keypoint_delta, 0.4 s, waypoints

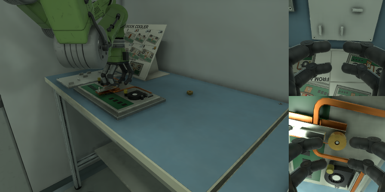R -107 247 696, -1 99 -12, 59 10 80, 35, tips 18 -26 131, 18 25 130, -18 23 131, -18 -24 130. L -186 178 1027, 0 100 0, -66 0 75, 15, tips 18 15 130, 18 -16 131, -18 -15 130, -18 15 130. Base. Camera 283, 0 39 92, 100 1 0

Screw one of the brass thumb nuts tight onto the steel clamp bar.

R501499504528502503481498515t500502500i500500500m500500500r500500500 L500500500497500503503500496t500500500i500500500m500499500r500500500 B500500500
